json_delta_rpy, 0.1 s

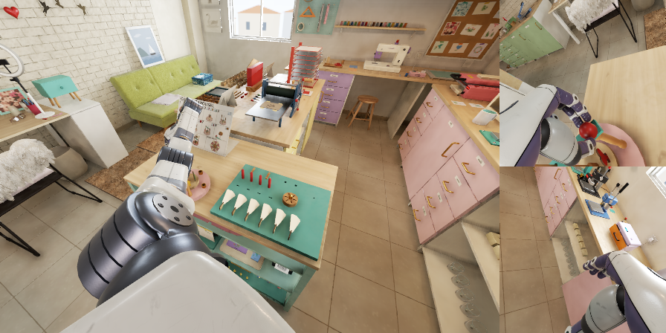R 515 -137 422, 0 0 -100, 96 -29 0, 96, tips 15 -12 123, 21 106 124, 4 106 125, -13 107 122, -28 104 102. L 289 842 201, 0 0 -100, 85 -53 0, 22, tips 15 -28 124, 24 -66 125, 7 -64 125, -10 -40 66, -21 -39 60. Head 51 42. Camera 103 65 720, 47 58 -67, 77 -63 0

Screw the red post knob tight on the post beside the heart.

{"left": {"position": {"x": -0.5, "y": 0.3, "z": -0.1}, "rotation": {"roll": -0.1, "pitch": -0.1, "yaw": -1.7}, "grip": 0.21, "thumb": {"thumb_x": 0.0, "thumb_y": 4.6, "thumb_z": 0.1}, "middle": {"middle_x": -1.0, "middle_y": -4.3, "middle_z": 0.1}}}
